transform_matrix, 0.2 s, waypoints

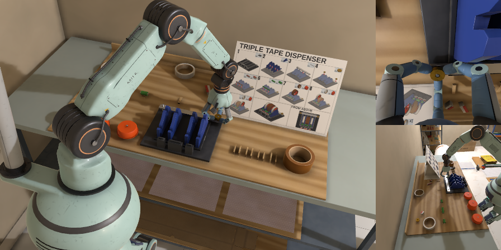R 459 -274 41, 0 0 -100, 51 86 0, 24, tips 0 -23 132, 17 9 133, -16 9 133. Base. Camera -613 -478 1035, 69 21 -69, 32 -95 3
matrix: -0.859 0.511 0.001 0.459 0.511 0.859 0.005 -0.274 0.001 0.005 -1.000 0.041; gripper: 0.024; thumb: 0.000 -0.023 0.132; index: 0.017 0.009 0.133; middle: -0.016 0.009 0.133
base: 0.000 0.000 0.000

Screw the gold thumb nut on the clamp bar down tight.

matrix: -0.793 0.609 0.002 0.459 0.609 0.793 0.004 -0.275 0.001 0.005 -1.000 0.040; gripper: 0.008; thumb: 0.000 -0.019 0.131; index: 0.011 0.006 0.129; middle: -0.012 0.006 0.129
